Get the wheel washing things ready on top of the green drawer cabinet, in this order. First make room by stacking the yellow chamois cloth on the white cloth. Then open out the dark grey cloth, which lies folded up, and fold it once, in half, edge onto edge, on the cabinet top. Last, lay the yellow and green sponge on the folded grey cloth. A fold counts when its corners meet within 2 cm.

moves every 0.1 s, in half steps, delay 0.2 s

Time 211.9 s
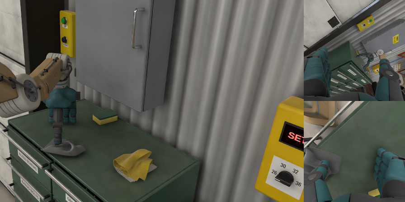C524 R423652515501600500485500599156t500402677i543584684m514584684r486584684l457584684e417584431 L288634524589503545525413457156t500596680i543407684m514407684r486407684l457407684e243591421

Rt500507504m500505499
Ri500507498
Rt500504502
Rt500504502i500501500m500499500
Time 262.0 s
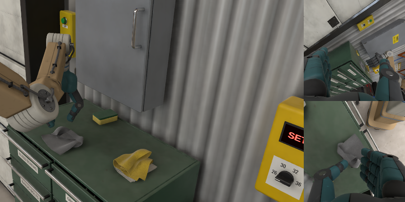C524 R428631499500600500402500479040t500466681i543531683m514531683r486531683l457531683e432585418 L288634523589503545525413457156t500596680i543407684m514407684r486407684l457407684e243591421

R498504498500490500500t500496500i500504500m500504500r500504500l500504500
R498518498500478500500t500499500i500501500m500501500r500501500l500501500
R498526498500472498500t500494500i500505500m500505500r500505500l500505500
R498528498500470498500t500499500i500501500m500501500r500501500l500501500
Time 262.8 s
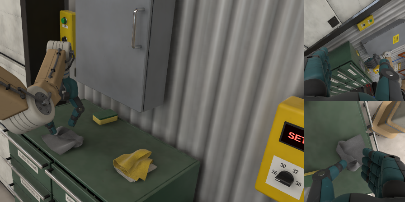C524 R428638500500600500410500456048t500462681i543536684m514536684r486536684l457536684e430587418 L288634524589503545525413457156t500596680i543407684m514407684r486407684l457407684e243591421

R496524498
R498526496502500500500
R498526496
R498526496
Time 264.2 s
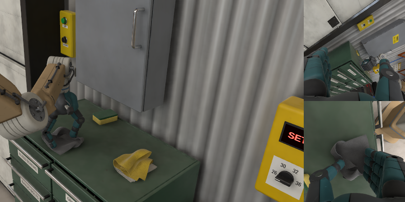C524 R428651500500600500415500447063t500454681i543543684m514543684r486543684l457543684e426590417 L288634523589503545525413457156t500596680i543407684m514407684r486407684l457407684e243591421

Rt500499500
R498496496
R498498496
R498500496
R498502498
R498504498t500499499
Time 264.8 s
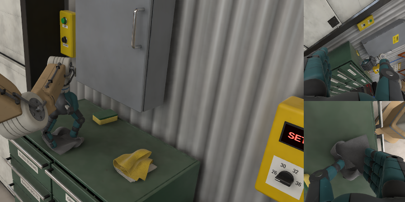C524 R428651500500600500415500447063t500454681i543543684m514543684r486543684l457543684e426590417 L288634523589503545525413457156t500596680i543407684m514407684r486407684l457407684e243591421

R498504496
Rt500498500
hold
hold
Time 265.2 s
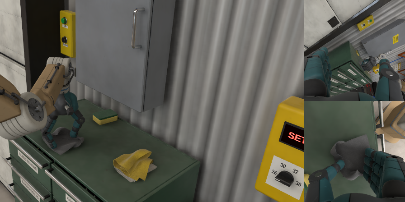C524 R428652500500600501415501447063t500454680i543543684m514543684r486543684l457543684e426590416 L288634523589503545525413457156t500596680i543407684m514407684r486407684l457407684e243591421

hold
R498502496500500500500
R498502496500500498500
R500504496
Rt500499501
hold
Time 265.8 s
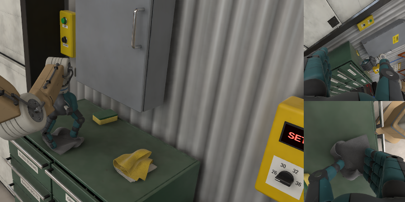C524 R428652500501600501415502447064t500453680i543543684m514543684r486543684l457543684e425591416 L288633523589503545525413457156t500596680i543407684m514407684r486407684l457407684e243591422

hold
hold
hold
R500502496
hold
R500504496500500500500
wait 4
Rt500495500i500504500m500504500r500504500l500504500
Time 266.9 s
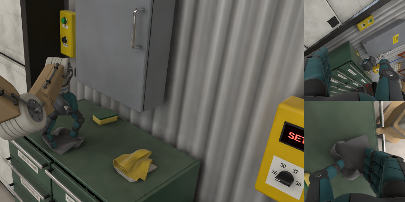C524 R428652501501600501415502447064t500453680i543543684m514543684r486543684l457543684e425591416 L288634523589503545525413457156t500596680i543407684m514407684r486407684l457407684e243591422

R504504498t500492500i500508500m500506500r500508500l500508500
R510504502t500494500i500506500m500504500r500506500l500506500
R512502504t500489500i500508500m500507500r500511500l500511500
R512502502t500486500i500508500m500508500r500513500l500513500
Rt500485500r500513500l500513500
R502504496t500487499r500510499l500510499
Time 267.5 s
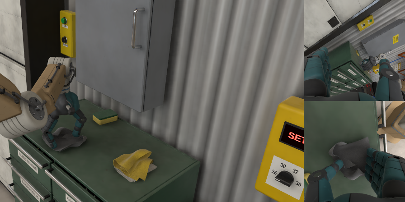C524 R430652502501600501415501447078t500448680i543551683m514551683r486551683l457551683e426589418 L288634523589503545525413457156t500596680i543407684m514407684r486407684l457407684e243591421

Ri500501500r500508499l500508499
Rt500499500i500499500r500502500l500502500
Rt500511500i500495500m500495500r500496500l500496500
Rt500522499i500491500m500491500r500491500l500491500
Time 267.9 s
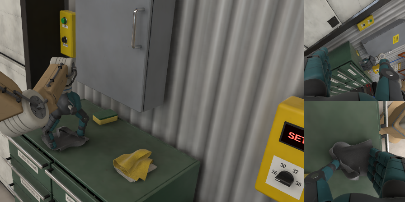C524 R430652502501600501415501447097t500435680i543558683m514558683r486558683l457558683e426589418 L288634523589503545525413457156t500596680i543407684m514407684r486407684l457407684e243591421

Rt500529498i500488500m500488500r500488500l500488500
Ri500489500m500489500r500489500l500489500
Rt500514499i500490500m500490500r500490500l500490500
Rt500506500i500491500m500491500r500491500l500491500
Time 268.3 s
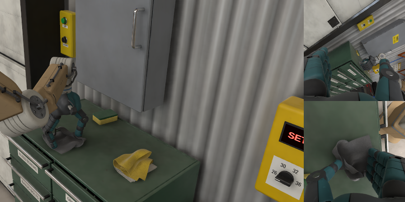C524 R430652502501600501415501447076t500450680i543551683m514551683r486551683l457551683e426589418 L288634523589503545525413457156t500596680i543407684m514407684r486407684l457407684e243591421

Rt500501501i500492500m500492500r500492500l500492500
Rt500499501
Ri500495500m500495500r500495500l500495500
hold
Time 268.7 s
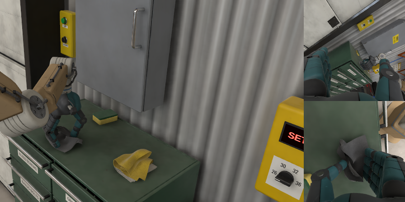C524 R430652502500600501415501447053t500463679i543541683m514541683r486541683l457541683e426589418 L288634523589503545525413457156t500596680i543407684m514407684r486407684l457407684e243591421

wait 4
Rt500498500
hold
hold
Rt500499501
Rt500499501
Rt500497500i500503500m500503500r500503500l500503500
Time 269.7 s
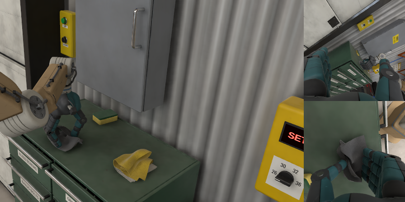C524 R430652502501600501415501447050t500461680i543536683m514536683r486536683l457536683e426589418 L288634523589503545525413457156t500596680i543407684m514407684r486407684l457407684e243591421

Rt500494500i500506500m500506500r500506500l500506500
Rt500493500i500507500m500507500r500507500l500507500
Rt500493501r500506501l500506501
Rt500494501r500505501l500505501
R498502494t500495501
Rt500496500
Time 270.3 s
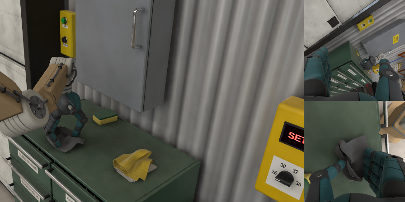C524 R430652502501600501415501447060t500456680i543542683m514542683r486542683l457542683e426589418 L288634523589503545525413457156t500596680i543407684m514407684r486407684l457407684e243591421

Rt500492500i500505500m500505500r500508500l500508500
Rt500490500i500506500m500506500r500510500l500510500
R498504494t500490500r500511500l500511500
Rt500492500
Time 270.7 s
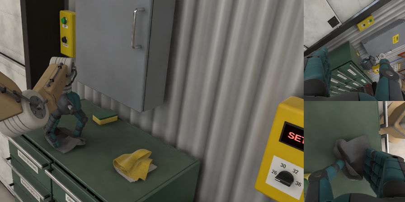C524 R430652502501600501415501447069t500451680i543545683m514545683r486545683l457545683e426589418 L288634523589503545525413457156t500596680i543407684m514407684r486407684l457407684e243591421

Rt500491500i500504500m500504500r500510500l500510500
Rt500490499i500505500m500505500r500513500l500513500
Rt500491499r500513500l500513500
Rl500508500
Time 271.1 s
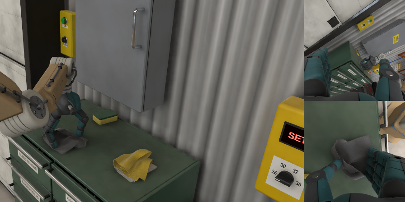C524 R430652502501600501415501447085t500442680i543553683m514553683r486553683l457553683e426589418 L288634523589503545525413457156t500596680i543407684m514407684r486407684l457407684e243591421

Rt500498500i500499500m500499500r500505500l500501500
Rt500509500i500495500m500495500r500497500l500496500
Rt500519500i500491500m500491500r500492500l500492500
R498504496t500503500i500498500m500498500r500498500l500498500
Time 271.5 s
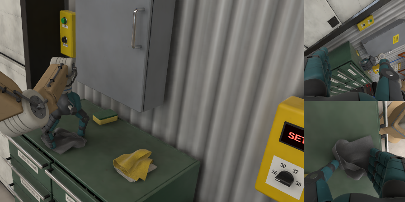C524 R430652502500600501415501447097t500436680i543558683m514558683r486558683l457558683e426589418 L288634523589503545525413457156t500596680i543407684m514407684r486407684l457407684e243591421

R500504496t500505500i500497500m500497500r500497500l500497500
Rt500510500i500493500m500493500r500493500l500493500
Rt500512499
Rt500508500i500495500m500495500r500495500l500495500
